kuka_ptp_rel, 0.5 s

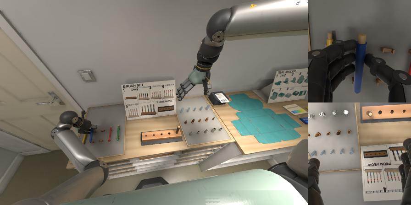R joints -38 140 45 112 -69 32 62, 493 -267 377, 0 0 -100, 0 100 0, 126, tips 0 -75 145, 23 74 147, 0 74 147, -23 74 147. L joints 23 -6 46 92 -70 -102 116, 542 388 67, 22 1 -98, 1 -100 0, 10, tips 0 15 144, 23 -13 146, 0 -12 146, -23 -12 147. Torso joints 885. Base. Head -8 48. Camera 133 -12 750, 66 -9 -75, -14 -99 0

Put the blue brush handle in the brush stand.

R: PTP_REL {A1 -0.03, A2 0.04, A3 -0.02, A4 -0.09, A5 0.00, A6 0.03, A7 -0.06}
L: PTP_REL {A1 -3.53, A2 -4.02, A3 5.20, A4 9.96, A5 -8.38, A6 15.81, A7 -1.36}
L: GRIP(0.0)
L: SET_ring({ring_x 0.0, ring_y 1.2, ring_z -1.0})
